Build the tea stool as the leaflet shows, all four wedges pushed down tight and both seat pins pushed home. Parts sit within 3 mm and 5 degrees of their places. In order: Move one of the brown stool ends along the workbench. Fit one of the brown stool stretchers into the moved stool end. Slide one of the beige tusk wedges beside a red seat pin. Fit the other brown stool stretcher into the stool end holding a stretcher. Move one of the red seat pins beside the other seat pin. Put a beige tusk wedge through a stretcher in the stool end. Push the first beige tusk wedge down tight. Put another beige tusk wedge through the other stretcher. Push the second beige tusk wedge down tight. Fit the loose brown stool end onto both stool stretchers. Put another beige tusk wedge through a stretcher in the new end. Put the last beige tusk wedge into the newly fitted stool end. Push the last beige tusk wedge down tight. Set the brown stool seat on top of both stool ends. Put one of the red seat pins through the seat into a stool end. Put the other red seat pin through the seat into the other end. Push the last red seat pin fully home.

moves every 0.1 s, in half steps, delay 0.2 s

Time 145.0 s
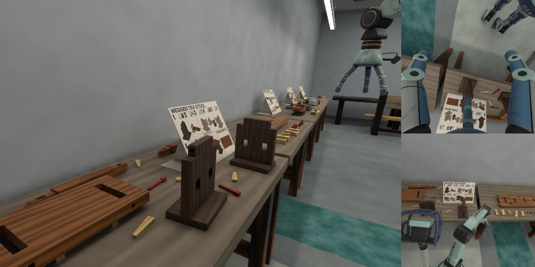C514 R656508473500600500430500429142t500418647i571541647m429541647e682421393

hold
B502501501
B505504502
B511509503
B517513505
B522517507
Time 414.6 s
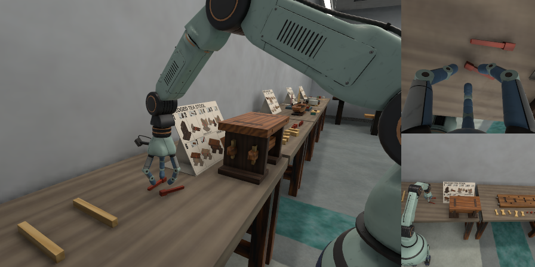C514 R472585424500600500578500562044t500469647i526515646m475515647e518466377

R498538497
R498544497
R499538498
R500530500
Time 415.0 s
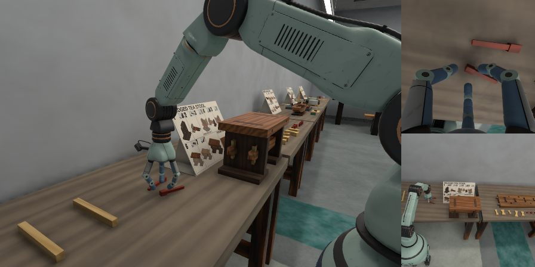C514 R472591424500600500578500562044t500469647i526515646m475515647e517470379

R500522500
R500512500
hold
hold
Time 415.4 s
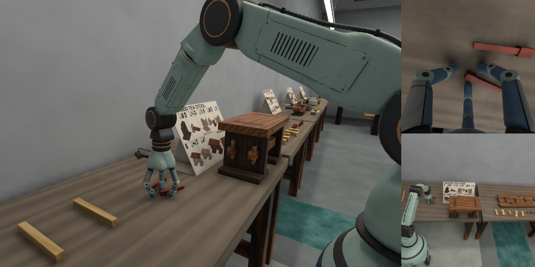C514 R472596424500600500578500562044t500469647i526515646m475515647e515473380

Rt500512500i490494500m510494500
hold
Rt500512500i490494500m511494500
Rm505497500
Rt500504499i495497498m506497498
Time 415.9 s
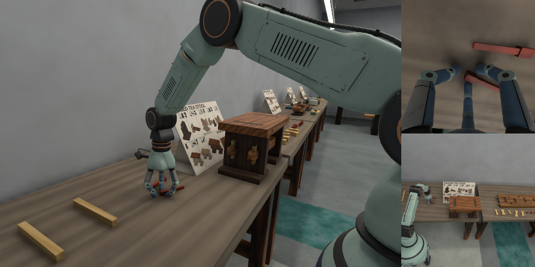C514 R472596424500600500578500562025t500480647i518511647m482510647e515473380

Rt500507497i491495496m509495495
Rt500508496i489494494m511494494
hold
hold
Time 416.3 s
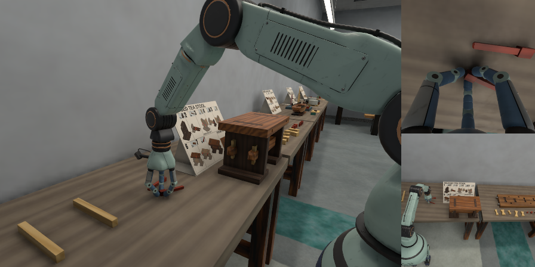C514 R472596424500600500578500562014t500486645i515507646m487507646e515473380

hold
Rm510496495
hold
R499494498t500504498
R497482499
R497468499
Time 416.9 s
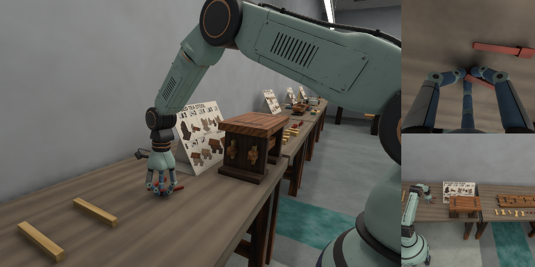C514 R472596424500600500578500562013t500487645i514507645m487506645e516473380

R502454499
R503454498
R502462499
R500478500
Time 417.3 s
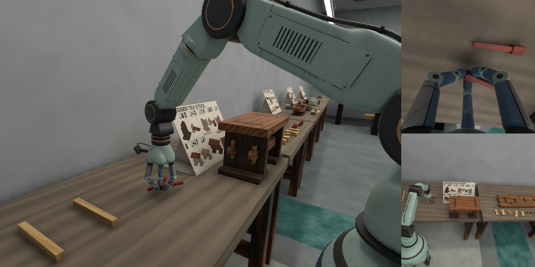C514 R472588423500600500578500562013t500487645i514507645m487506645e518467377

hold
R498498501
hold
R500500500
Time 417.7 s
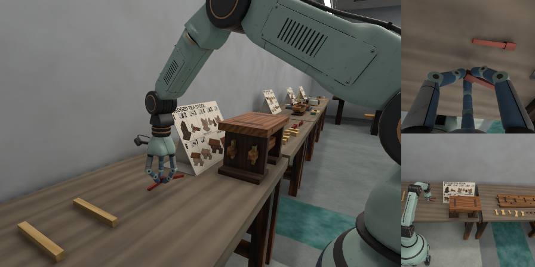C514 R472584423500600500578500562013t500487645i514507645m487506645e518465377

R510490508500496500500
R529470522500488500500i490497495m511497495
R548450533500482500500
R563438538499476498500
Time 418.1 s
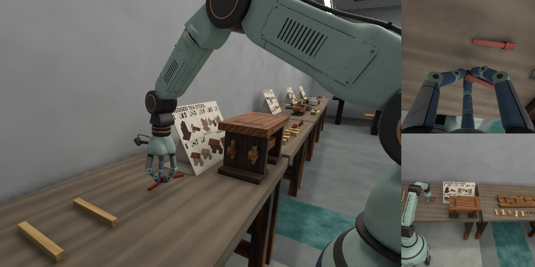C514 R474582425500600500576500564013t500487645i514507645m487506645e520463377

R572430541499472498500
R576430537500470500500
R579428530500470500500
R582428523499470498500
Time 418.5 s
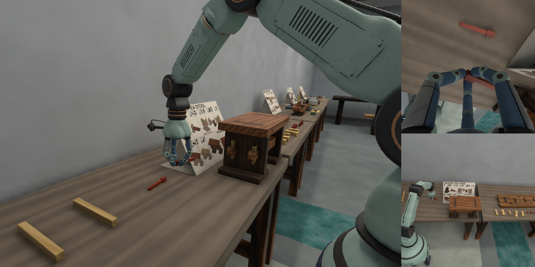C514 R488568433500600500563500578013t500487645i514507645m487506645e531453377

R583426518499468498500
R581428514500468500500i490498496
R583426511500468500500
R586424504499468498500
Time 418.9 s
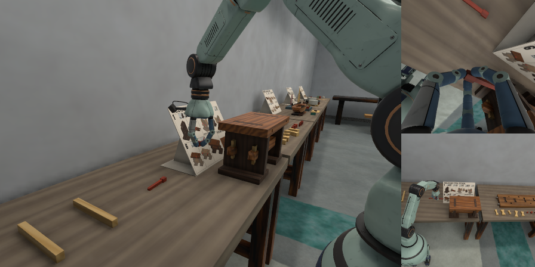C514 R506552438499600500542500591013t500487645i514507645m487506645e543442373

R587428501500466500500t500503499
R584438501500466500500i489497495
R580452503500464500500
R580464505500462500500
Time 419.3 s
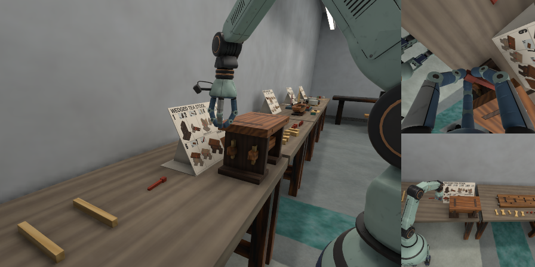C514 R525536439498600501518500598013t500487645i514507645m487506645e554433366

R578474507500464500500
R574484507500464500500m511497495
R570492509500464500500
R568502513503464501500
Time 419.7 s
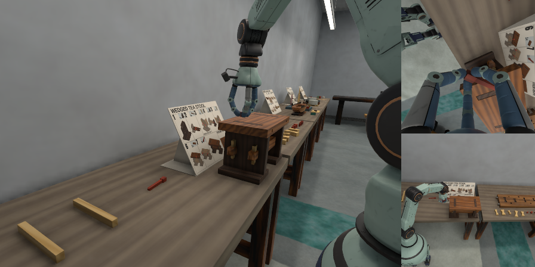C514 R542528441497600500490499599013t500487645i514507645m487506646e561429363

R568510513503462501500
R568516513503462501500
R571520514503464501500
R574522514504464500500
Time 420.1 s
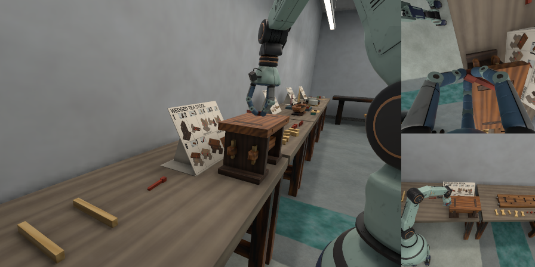C514 R558529443495600501462497592013t500487645i514507645m487506646e566429364

R575524513504462500500
R575524513504464500500
R575526509504464500500m511498495
R573526503506464498500
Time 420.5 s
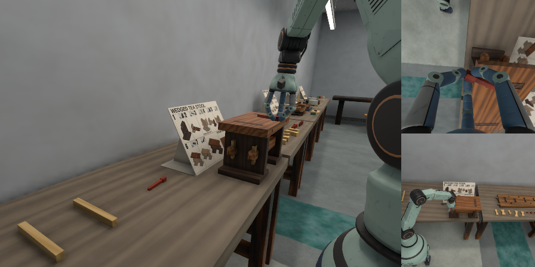C514 R574534446494600502437495578013t500487645i514507645m487506646e571431369

R567528497506466498500
R558532498503468498500
R539536501503476498500
R513536506
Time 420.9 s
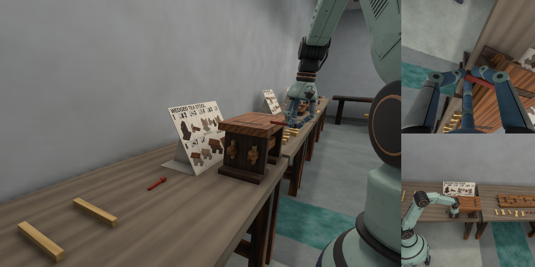C514 R589540447493600504419492558013t500487645i514507645m487507646e577433372

R498526504
Rm512497495
hold
hold
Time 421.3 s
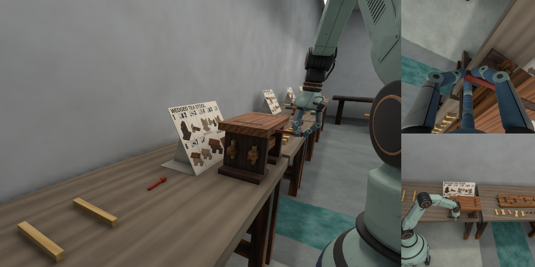C514 R592547448493600505415492552013t500487645i514507645m487507646e578435375

R498500504
R494502506501500502500m512497494
R493504507
R493502507501498502500t500502499
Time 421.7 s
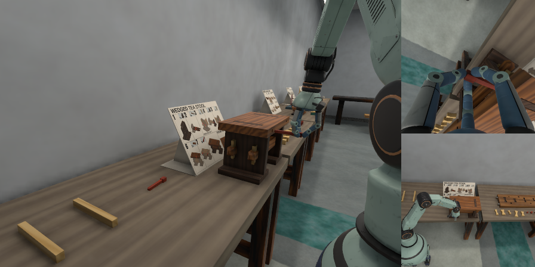C514 R592547448493600505415492552012t500487645i514507645m487507646e578435375

R492500505
R492500505501500502500
R492500505i488498495
R492500505
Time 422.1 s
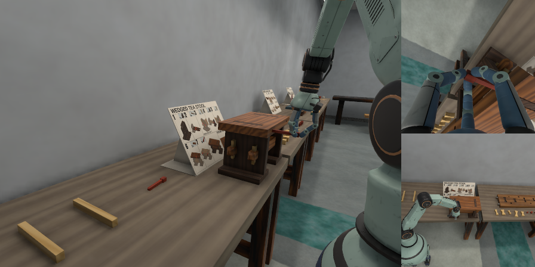C514 R590547449492600506415490551012t500487645i514507645m487507646e578435376

hold
R498500501
hold
hold
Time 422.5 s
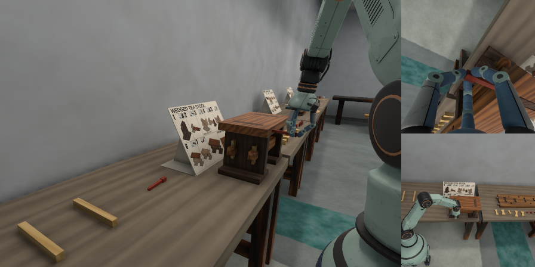C514 R589547450492599506415490551013t500487645i514507645m487507646e577436376

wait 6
Rm512498494
hold
hold
hold
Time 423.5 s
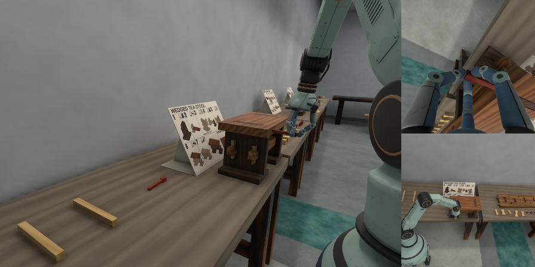C514 R589547450492599506415490551013t500487645i514507645m487507646e577436376

hold
hold
hold
hold
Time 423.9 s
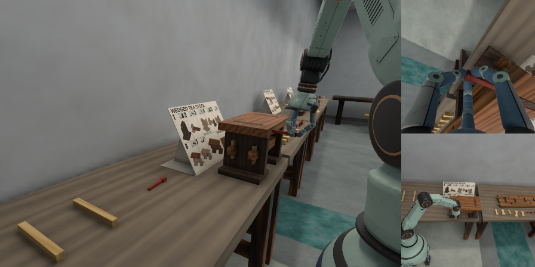C514 R589547450492599506415490551013t500487645i514507645m487507645e577436376

hold
hold
hold
hold
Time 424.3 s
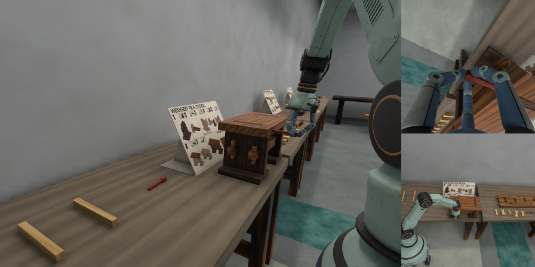C514 R589547450492599506415490551013t500487645i514507645m487507645e577436376

hold
hold
hold
Rt500501499
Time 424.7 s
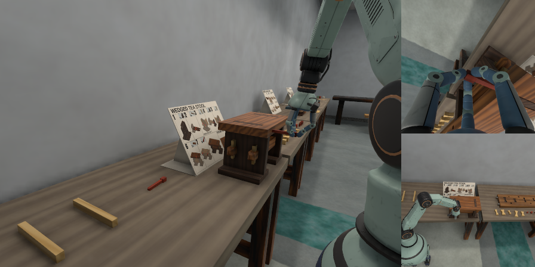C514 R589547450492599506415490551013t500487645i514507645m487507645e577436376

hold
hold
hold
hold
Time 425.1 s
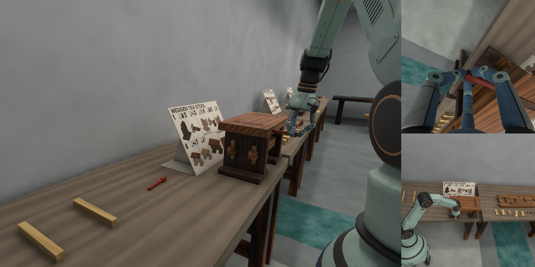C514 R589547450492599506415490551013t500487644i514507645m487507645e577436376

hold
hold
hold
hold
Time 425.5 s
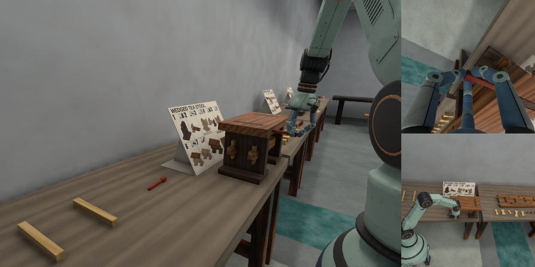C514 R589547450492599506415490551013t500487644i514507645m487507645e577436376

hold
hold
Rt500501500i488497494
hold
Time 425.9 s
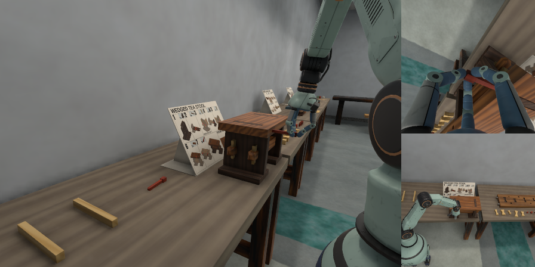C514 R589547450492599506415490551013t500487644i514507645m487507645e577436376

hold
Ri488498495
hold
hold
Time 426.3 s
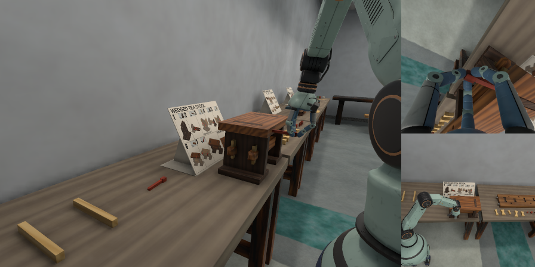C514 R589547450492599506415490551013t500487645i514507645m487507645e577436376

hold
hold
hold
hold
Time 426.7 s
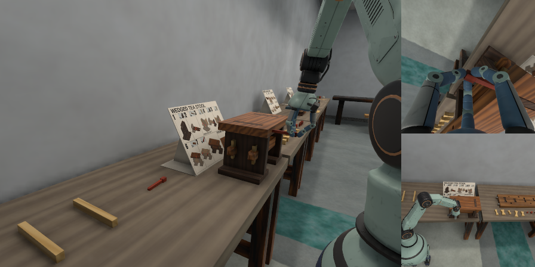C514 R589547450492599506415490551013t500487645i514507645m487507645e577436376

hold
hold
hold
hold
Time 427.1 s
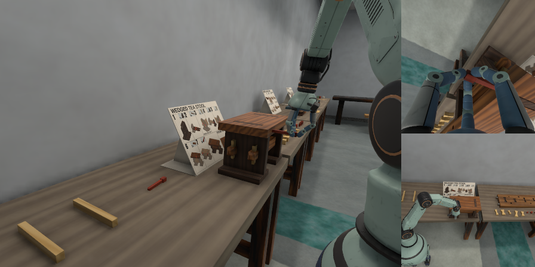C514 R589547450492599506415490551013t500487645i514507645m487507645e577436376

hold
hold
hold
hold
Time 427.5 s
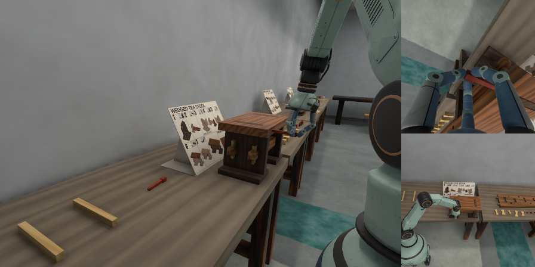C514 R589547450492599506415490551013t500487645i514507645m487507645e577436376

hold
hold
R489500509499500498500
R478500517
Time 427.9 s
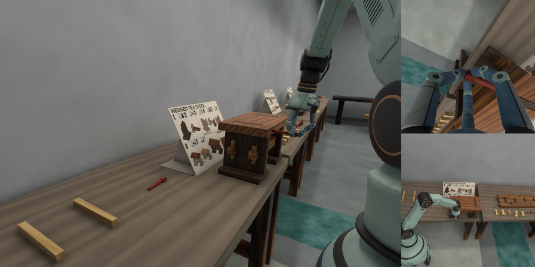C514 R589547450492599506415490551013t500487645i514507645m487507645e577436376

R471500518497502499500
R470500517
R472502516499502498500
R475500516
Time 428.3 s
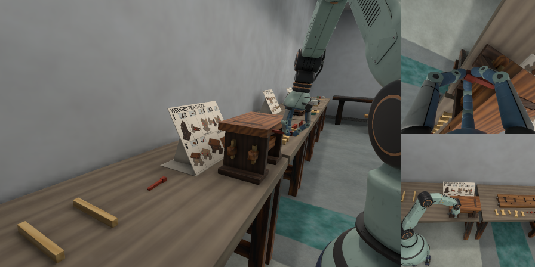C514 R585547453493600505415491552013t500487645i514507645m487507645e576437378

R478500514
R483500511499502498500
R490502507
R497502502500500500500i491498496m509498496
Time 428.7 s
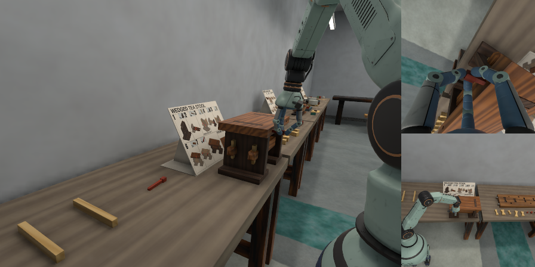C514 R579547457494600504416493553013t500487645i514507645m487507645e573439380

Rt500501500i497500499m503499499
Rt500499500i501501500m499501500
Rt500497500i503502500m497502500
Rt500494500i504503500m496503500
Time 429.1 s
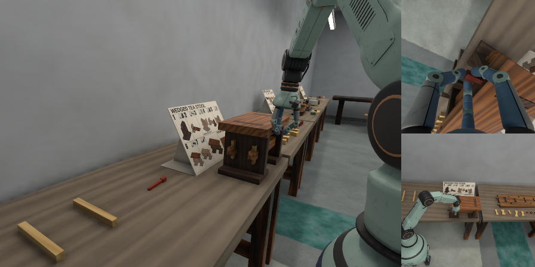C514 R578547457494600504416493553014t500487645i515507646m487507646e573439381

Rt500491501i507505501m493505501
Rt500492501i505504501
Ri503503501
R502500499
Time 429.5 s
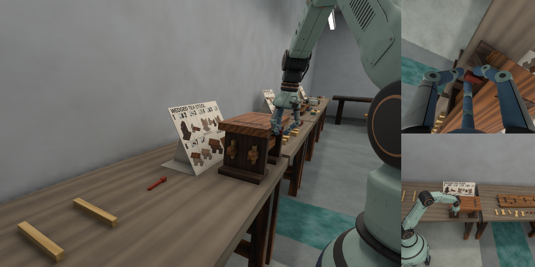C514 R578547457494600504416493553027t500479646i520510646m482510646e573439381

R512498490502500503500t500499500
R524498482505500508500
R529498482504500509500
R525498486503500508500t500499501
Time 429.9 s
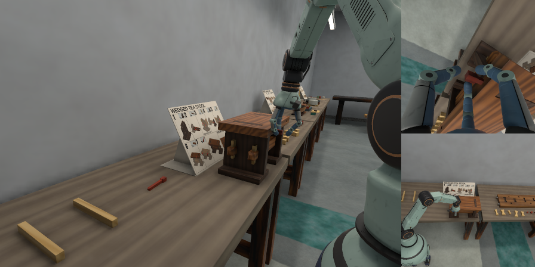C514 R580547456492600505416491553033t500476646i522512647m479512647e574438379

R513500494
R503500498
hold
Rt500506500i496498500m504498500
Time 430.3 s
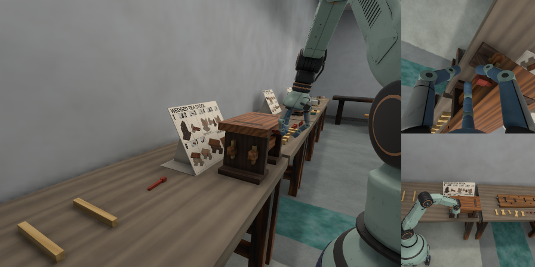C514 R584547454488599507416486553034t500475647i522512647m479512647e576437378

hold
Rt500506500i495498500m504498500
Rt500506500i495497500m504497500
Rt500506500i496497500m504498500
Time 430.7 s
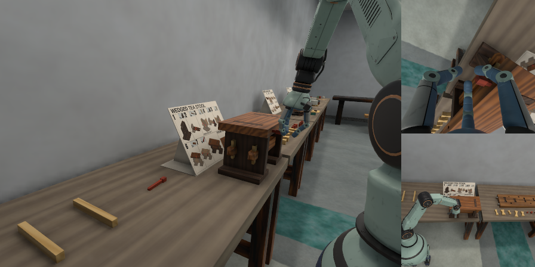C514 R584547453488599507416486553025t500480647i518511647m482510647e576437378

Rt500506500i495497500m504498500
Rt500506500i495497500m505498500
Ri495497500m505497500
Ri495497500m505497500
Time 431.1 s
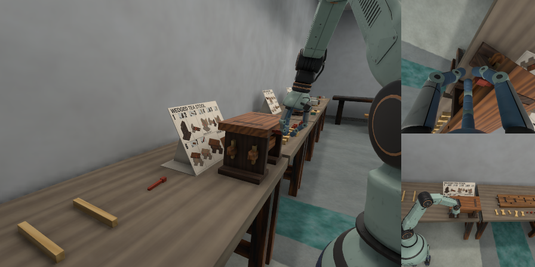C514 R584547454488599507416486553013t500487647i513507647m486508647e576437378

Rt500502499i498499499m502499499
R498500501t500506498i494497497m506497497
R492498505t500501500i499500500m502499500
R483498511
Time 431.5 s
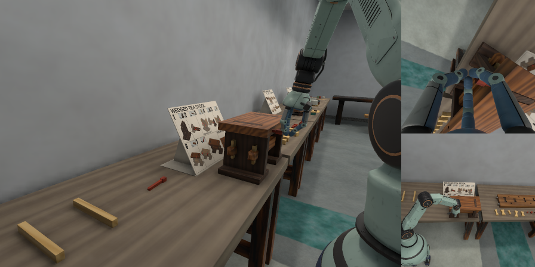C514 R583547454488599507416486553003t500491646i508505646m491505646e576437378

R482498512i501500501
R482500512t500499500
R482500509
R485500507
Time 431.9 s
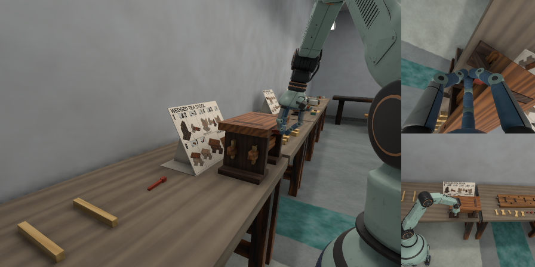C514 R580547456488599507416486553003t500491647i509505647m492505647e575438379

R501500497
R515498490
R517482489m500501500
R511464491t500494500i505503500m495503500
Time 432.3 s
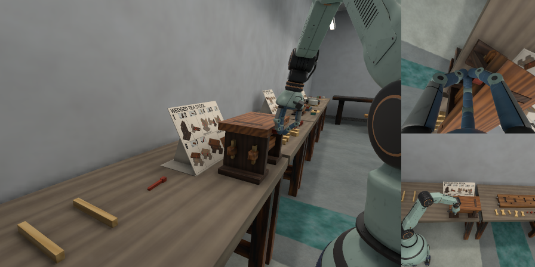C514 R580546456488599507416486553002t500490647i508504647m492504647e575438378

R504452495t500486500i512507500m488507500
R502448499t500495500i504503500m495503500
R500458500t500488500i512507500m488507500
R498472501t500489500i510506500m489506500
